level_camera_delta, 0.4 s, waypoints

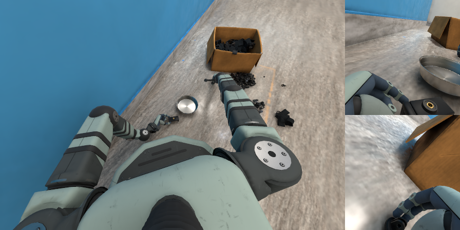R 326 708 648, 3 99 10, 30 -10 95, 21, tips 13 24 104, 20 58 105, 5 58 104, -9 34 54. L -24 699 318, 86 49 17, 20 0 -98, 19, tips 13 -17 105, 13 -61 105, 5 -37 63, -9 -34 56. Head -17 63. Camera 724, 0 89 45, 100 0 0

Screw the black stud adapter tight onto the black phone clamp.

R500500500501500499509t499494502i500502499m500502500r500500501 L500500500500500501482t501481495i502518495m500500497r500500497
